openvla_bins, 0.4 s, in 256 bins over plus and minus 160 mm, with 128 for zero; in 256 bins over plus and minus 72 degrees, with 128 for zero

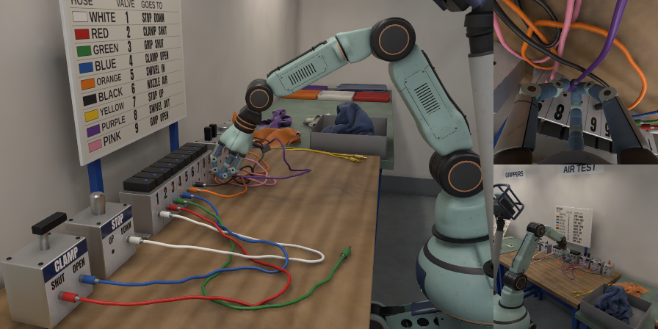R -73 25 1262, -42 82 38, -27 29 -92, 5, tips 0 -18 145, 5 5 145, -5 4 145. Base. Camera 461, -1 -95 -30

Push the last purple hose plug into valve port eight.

128 129 128 128 128 127 23 128 128 128 128 128 128 128 128 128 128 128 128
